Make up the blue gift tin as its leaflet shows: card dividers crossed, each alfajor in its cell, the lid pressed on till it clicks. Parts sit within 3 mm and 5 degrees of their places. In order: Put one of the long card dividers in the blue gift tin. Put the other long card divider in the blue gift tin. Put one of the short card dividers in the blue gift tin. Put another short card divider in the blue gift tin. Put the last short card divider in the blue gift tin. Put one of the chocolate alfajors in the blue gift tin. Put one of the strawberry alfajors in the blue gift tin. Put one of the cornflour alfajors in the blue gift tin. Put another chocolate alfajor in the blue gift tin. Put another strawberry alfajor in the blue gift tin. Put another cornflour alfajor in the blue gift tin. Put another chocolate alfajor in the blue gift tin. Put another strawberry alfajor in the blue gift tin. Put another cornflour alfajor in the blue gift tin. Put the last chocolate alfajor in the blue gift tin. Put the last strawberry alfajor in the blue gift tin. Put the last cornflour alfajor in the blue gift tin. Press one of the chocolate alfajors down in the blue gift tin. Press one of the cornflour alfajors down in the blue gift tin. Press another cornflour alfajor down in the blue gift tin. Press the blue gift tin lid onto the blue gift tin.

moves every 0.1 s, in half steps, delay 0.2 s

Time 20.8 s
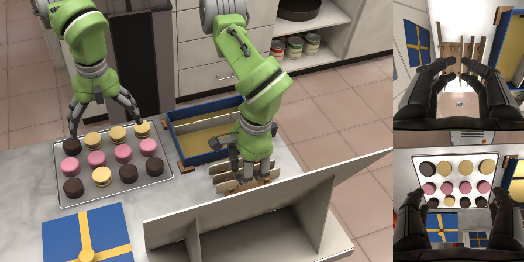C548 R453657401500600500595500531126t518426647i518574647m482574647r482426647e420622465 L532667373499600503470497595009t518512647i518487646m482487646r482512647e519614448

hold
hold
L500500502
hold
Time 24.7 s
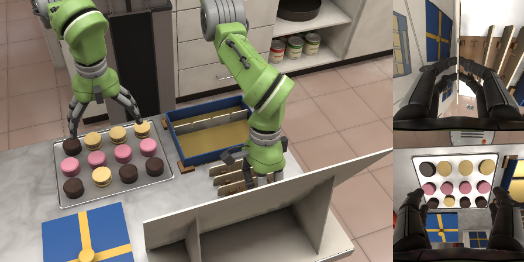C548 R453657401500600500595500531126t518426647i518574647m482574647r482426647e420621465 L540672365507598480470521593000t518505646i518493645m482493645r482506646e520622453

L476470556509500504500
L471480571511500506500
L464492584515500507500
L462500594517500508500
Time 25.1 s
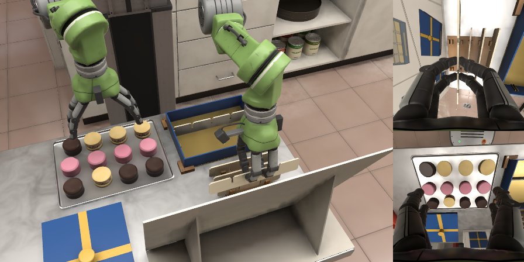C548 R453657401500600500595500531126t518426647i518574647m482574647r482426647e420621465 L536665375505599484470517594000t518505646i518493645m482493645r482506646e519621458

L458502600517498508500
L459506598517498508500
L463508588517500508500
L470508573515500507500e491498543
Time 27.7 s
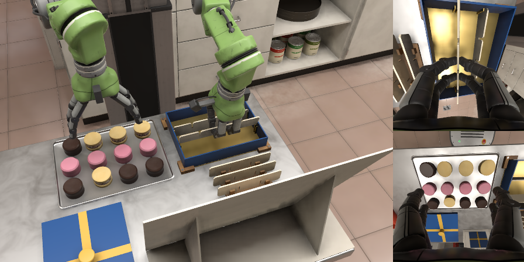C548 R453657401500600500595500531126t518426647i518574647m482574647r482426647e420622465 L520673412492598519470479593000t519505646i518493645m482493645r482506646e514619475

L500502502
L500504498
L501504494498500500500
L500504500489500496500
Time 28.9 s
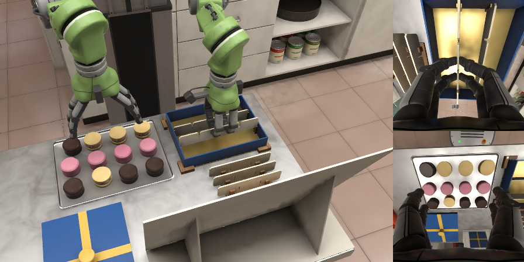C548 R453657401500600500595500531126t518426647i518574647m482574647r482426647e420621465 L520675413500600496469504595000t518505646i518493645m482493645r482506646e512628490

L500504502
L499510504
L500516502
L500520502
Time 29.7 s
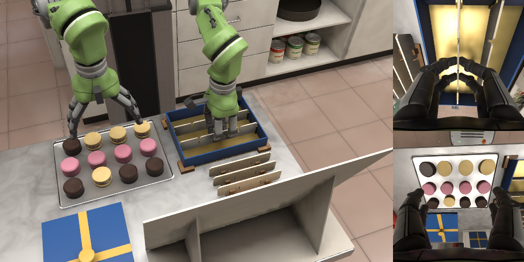C548 R453657401500600500595500531126t518426647i518574647m482574647r482426647e420621465 L520680413500600497469503595000t518505646i518493645m482493645r482506646e512628491

hold
L500500502
Lt500484491i500525485m500524486r500475485
Lt500494497i500509496m500509496r500491496
Lt500501500i500499500m500499500r500501500
Lt500501500i500499500m500499500r500501500
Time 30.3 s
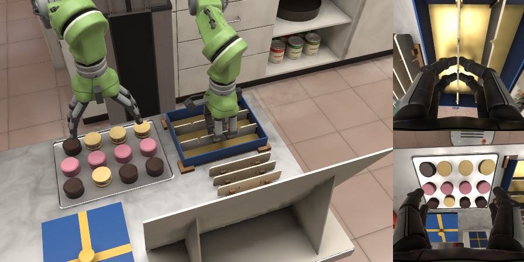C548 R453657401500600500595500531126t518426647i518574647m482574647r482426647e420621465 L520680413500600496469504595000t518506646i518493645m482493645r482506646e511629491

Lt500502500i500499500m500499500r500501500
Lt500502500i500498500m500498500r500502500
Lt500506500i500494500m500494500r500507500
Lt500509500i500491500m500491500r500510500
Lt500507500i500494500m500493500r500508500
Li500497501m500496501
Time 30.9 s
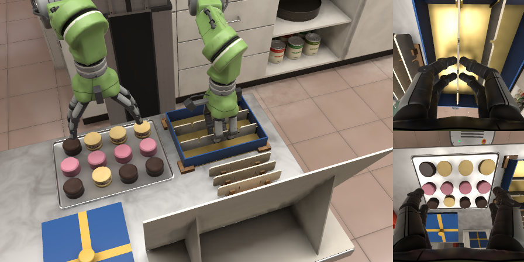C548 R453657401500600500595500531126t518426647i518574647m482574647r482426647e420621465 L520680413500600496469504595005t518510646i518489646m482489646r482510646e511629491

Lm500499501
L500488502
L500476502
L500466500
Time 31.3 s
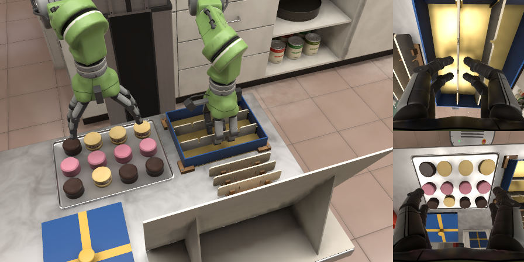C548 R453657401500600500595500531126t518426647i518574647m482574647r482426647e420621465 L520680413500600496469504595018t518517646i518483647m482482646r482517646e511629491

L501462496t500499501i500503500m500503500r500498501
L505462478502500500500t500496501i500504500m500504500r500496501
L506466460504500501500t500499500i500501500m500501500r500498500
L508470451t500495498i500508497m500508497r500492497
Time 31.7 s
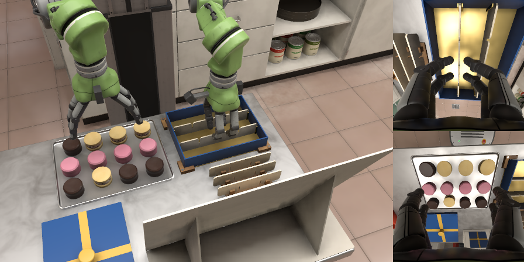C548 R453657401500600500595500531126t518426647i518574647m482574647r482426647e420621465 L520674412500600496469504595017t518516646i518483647m482483647r482517646e512626490

L509476447502502500500t500499500i500501500m500502500r500498500
L508484451502502500500r500499500
L509492459502500500500
L506496473
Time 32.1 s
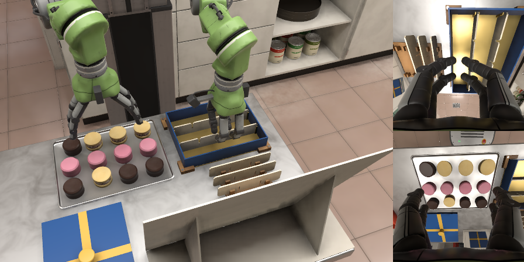C548 R453657401500600500595500531126t518426647i518574647m482574647r482426647e420621465 L522668402500600499469501595007t518512646i518489645m482489645r482512646e513621478

L504498482500500500500
hold
L500498500
hold
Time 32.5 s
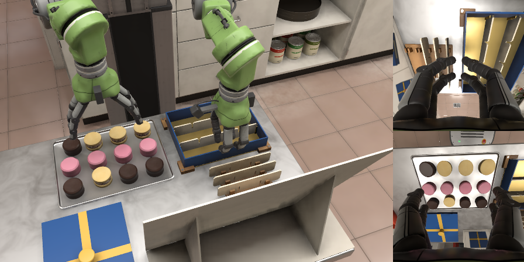C548 R453657401500600500595500531126t518426647i518574647m482574647r482426647e420621465 L523667396499600500469499595010t518513647i518487647m482487647r482513646e514619470

hold
hold
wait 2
L502504492
L504512480
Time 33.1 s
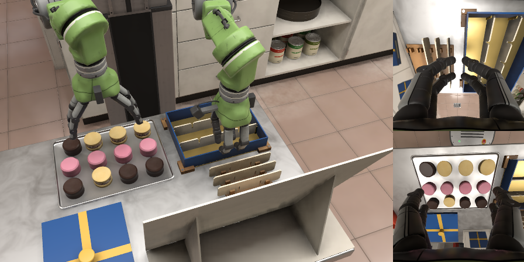C548 R453657401500600500595500531126t518426647i518574647m482574647r482426647e420621465 L523667395500600500470500595010t518513647i518487647m482487647r482513646e514619470

L508524473500500498500
L509534469
L506536481
L503532495
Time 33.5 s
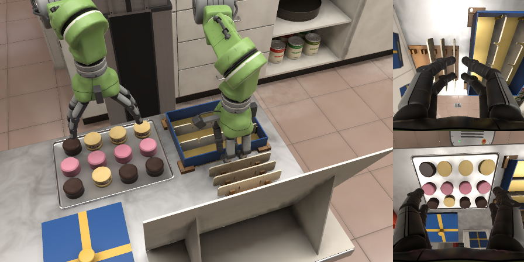C548 R453657401500600500595500531126t518426647i518574647m482574647r482426647e420621465 L525671390500600501470499595010t518513647i518487647m482487647r482513646e515620466

L500528502
L499520504
L499510504
L500504502498500500500
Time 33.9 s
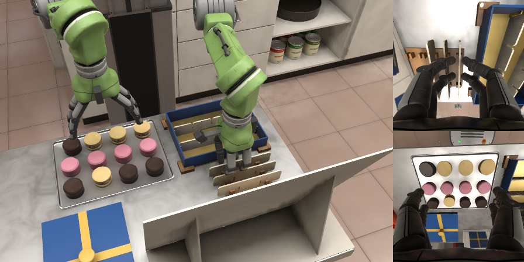C548 R453657401500600500595500531126t518426647i518574647m482574647r482426647e420621465 L525678388500600501470499595010t518513647i518487647m482487647r482513646e515622464

hold
Lt500497500i500502500m500503500r500498500
Lt500494500i500505500m500505500r500495500
hold
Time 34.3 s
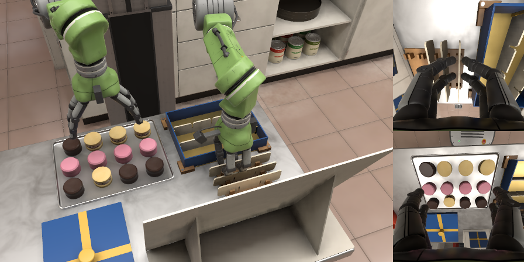C548 R453657401500600500595500531126t518426647i518574647m482574647r482426647e420621465 L525679388501600500470500595009t518513647i518488646m482488646r482513646e515623465

Lt500494500i500505500m500505500r500495500
Lt500499500i500505500m500505500r500495500
Lt500495497i500507497m500507497r500494497
Lt500486492i500520489m500520489r500481490
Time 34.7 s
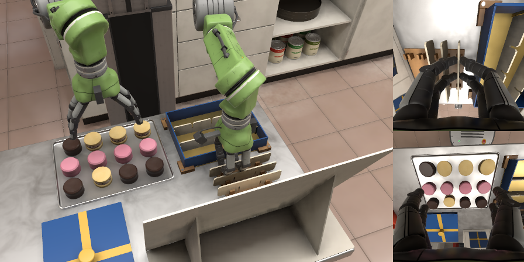C548 R453657401500600500595500531126t518426647i518574647m482574647r482426647e420621465 L525679388500600500470500595000t518508647i518492647m482492647r482509647e515623465

Lt500477486i500530480m500530480r500470480
Lt500475485i500532478m500532478r500467478
Lt500476486i500531479r500468479
hold
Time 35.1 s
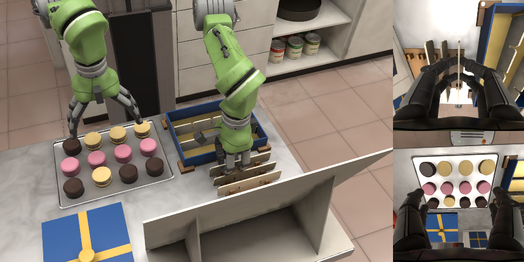C548 R453657401500600500595500531126t518426647i518574647m482574647r482426647e420621465 L525679388500600500470500595000t518507646i518494646m482494646r482507646e515623465

L500496502
L500486502
L500476502
L500464502e501490494
L499456504500502500500e501488496
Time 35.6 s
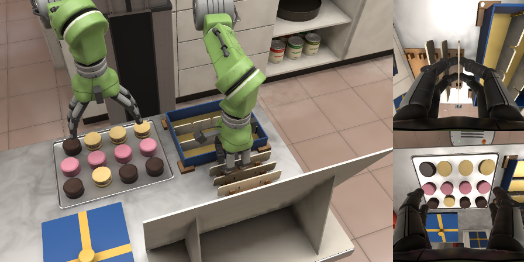C548 R453657401500600500595500531126t518426647i518574647m482574647r482426647e420621465 L525679388500600500469500595000t519506646i518494646m482495646r482507646e515623464

L498456512500512500500
L495462522502524500500
L491470531502534500500
L490476537502542502500
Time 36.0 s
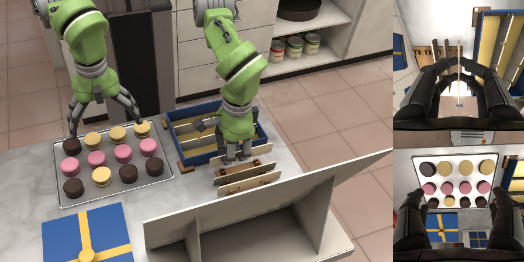C548 R453657401500600500595500531126t518426647i518574647m482574647r482426647e420621465 L525670389500600499473501596000t519506646i518494646m482495646r482507646e515620465

L490486545502552502500
L489496551502560502500
L486500554502564502500
L486502556504566501500
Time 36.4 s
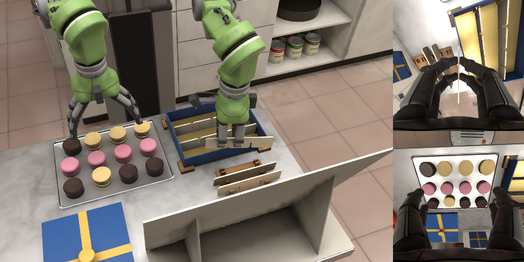C548 R453657401500600500595500531126t518426647i518574647m482574647r482426647e420621465 L523664396499600500504500600000t519506646i518494646m482495646r482507646e514620471

L486502556504566501500
L486502554503564503500
L486502554502564502500
L488502555502564502500
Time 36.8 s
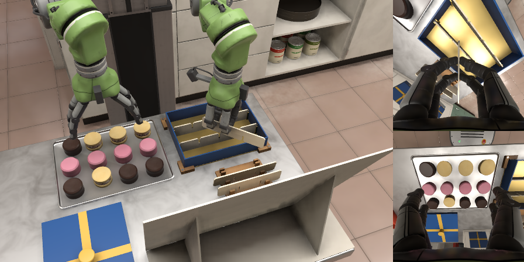C548 R453657401500600500595500531126t518426647i518574647m482574647r482426647e420621465 L520665408499600501550499587000t519506646i518494646m482495646r482507646e513623481

L489504551503560503500
L488506545504554501500
L490506537502542500500
L492506527502530500500
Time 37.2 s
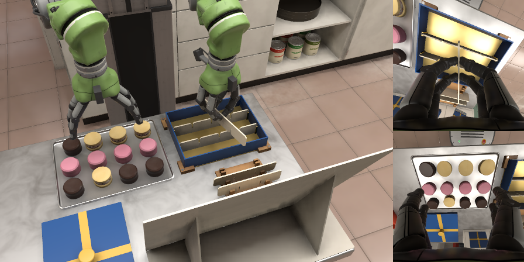C548 R453657401500600500595500531126t518426647i518574647m482574647r482426647e420621465 L518665419498600503584500555000t519506646i518494646m482495646r482507646e511625491

L496506518502518500500
L498506510502510500500
L499504506
hold
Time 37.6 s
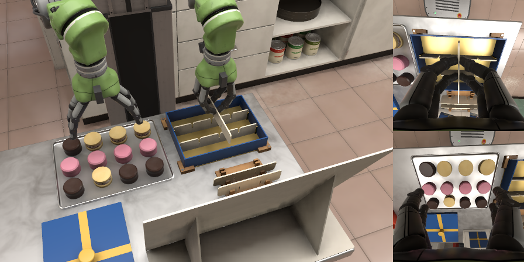C548 R453657401500600500595500531126t518426647i518574647m482574647r482426647e420621465 L516666425499600504595500533000t519506646i518494646m482495646r482507646e511627496

L500500502500500500500
hold
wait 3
L497504503e499496506
L497508503498502502500e500498510
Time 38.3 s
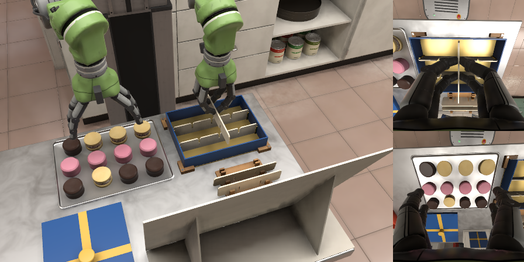C548 R453657401500600500595500531126t518426647i518574647m482574647r482426647e420621465 L516667425499600505595500531000t519506646i518494646m482495646r482507646e511627496

L497510503e500502508
L499512504e499506506
L499512504496500499500e500508508
L499512504495500497500
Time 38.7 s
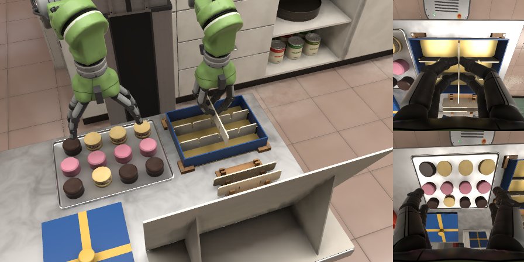C548 R453657401500600500595500531126t518426647i518574647m482574647r482426647e420621465 L516669426498600504595501530000t519506646i518494646m482495646r482507646e511627497

L499516504495500497500
L497518503494500499500
L497522503
L500522502
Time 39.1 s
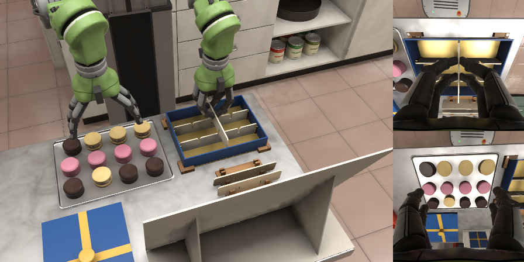C548 R453657401500600500595500531126t518426647i518574647m482574647r482426647e420621465 L516672426500600501595500530000t519506646i518494646m482495646r482507646e511629500

L500520502
L500518502
L500516502
L500514502
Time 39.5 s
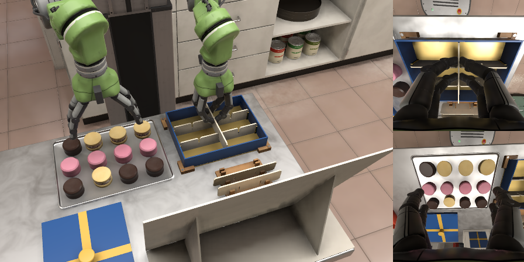C548 R453657401500600500595500531126t518426647i518574647m482574647r482426647e420621465 L516677426500600500595500530000t519506646i518494646m482495646r482507646e510632501

Lt500478487
L500502502
hold
hold
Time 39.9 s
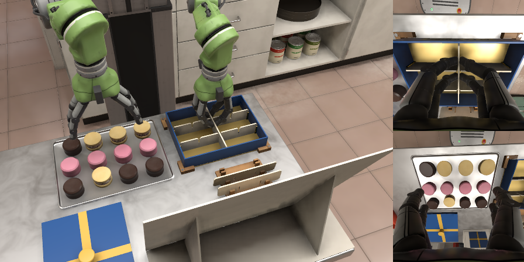C548 R453657401500600500595500531126t518426647i518574647m482574647r482426647e420621465 L516680426500600500595500530000t519506646i518494646m482495646r482507646e510634501

Lt500483491i500525486m500524486r500475486
Lt500494497i500509496m500509496r500491496
Lt500501500i500499500m500499500r500501500
Lt500501500i500499500m500499500r500501500
Lt500502500i500499500m500499500r500501500
Lt500502500i500498500m500498500r500502500
Lt500506500i500494500m500494500r500505500
Lt500508500i500491500m500490500r500509500
Lt500506500i500493500m500492500r500507500
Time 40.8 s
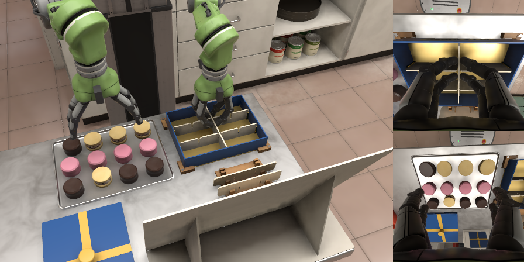C548 R453657401500600500595500531126t518426647i518574647m482574647r482426647e420621465 L516680426500600499595500530003t519510646i518491646m482492646r482510646e510634501

Lr500504500
L498496502t500501500
L498488502
L500478502
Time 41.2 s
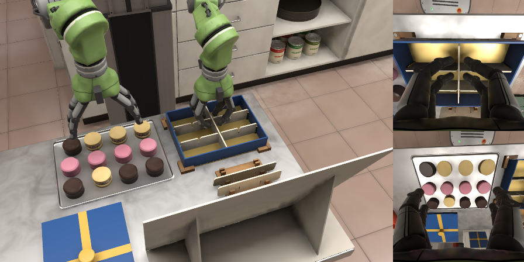C548 R453657401500600500595500531126t518426647i518574647m482574647r482426647e420621465 L516680426500600499595500530017t519517646i518483646m482483646r482517646e510634501

L500468502
L500462498500496500500t500498500i500502500m500502500r500498500
L502462488500486500500t500496500i500504500m500504500r500496500
L506468481502474500500t500498500i500501500m500501500r500499500
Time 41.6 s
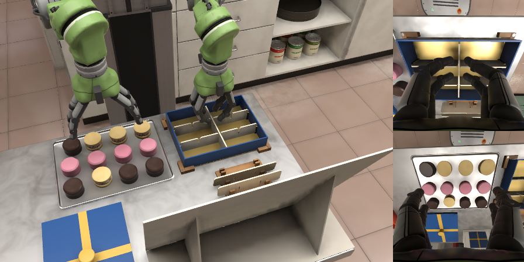C548 R453657401500600500595500531126t518426647i518574647m482574647r482426647e420621465 L515675426500600499595501530018t519517646i518483646m482483646r482517646e510632501

L508474471502464500500t500495498i500508497m500508497r500492497
L510480463500456500500t500499500i500501500m500502500r500499500
L511486455500450500500t500496499i500505499m500505499r500495499
L512494452500442500500t500493497i500510496m500510496r500490496
